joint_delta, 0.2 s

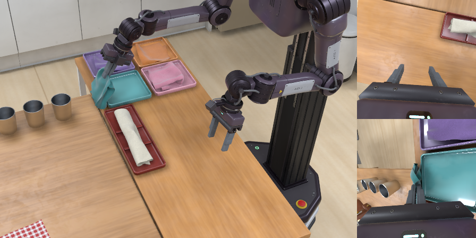R joints 11 11 -1 85 -19 -65 -69, 609 -277 97, 49 -5 -87, -87 0 -49, 3. L joints -16 0 7 124 -25 -92 -156, 411 245 145, 27 7 -96, 10 -99 -4, 66. Torso joints 791. Base. Camera 1067 1300 1339, -33 -67 -67, -91 42 3

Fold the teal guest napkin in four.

R460511492529512527507501 B500500500
